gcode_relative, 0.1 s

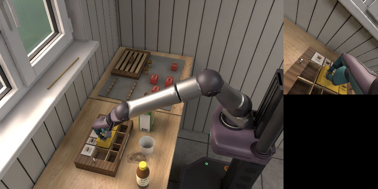R 654 275 118, 2 0 -100, 100 -6 2, 0, tips 16 35 125, 17 51 125, 6 45 63, -10 43 56, -22 41 51. Base. Camera 284 886 1052, 20 -70 -69, -96 -27 -1

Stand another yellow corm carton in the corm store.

G91 G1 X0.0 Y0.0 Z0.0 A0.0 B0.0 C0.0 S0.4
